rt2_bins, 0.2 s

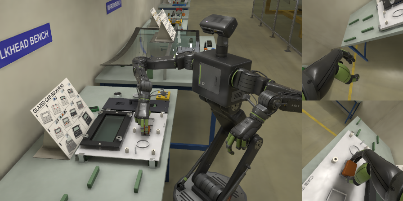R 477 -62 69, 0 0 -100, 67 75 0, 51, tips 14 13 124, 24 79 125, 6 79 126, -10 43 56, -22 42 51. L 376 454 197, 0 0 -100, -98 18 0, 44, tips 15 -17 124, 23 -76 126, 6 -76 125, -10 -40 66, -22 -39 59. Base. Camera 1151 1029 846, -49 -76 -43, -83 55 -1

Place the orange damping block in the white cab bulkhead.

0 127 129 127 128 128 128 160 128 128 128 128 128 128 128 128 128 128 128 128 128 128 128 128 128 128 128 128 128 137 128 128 128 128 128 128 128 128 128 128 128 128 128 128 128 128 128 128
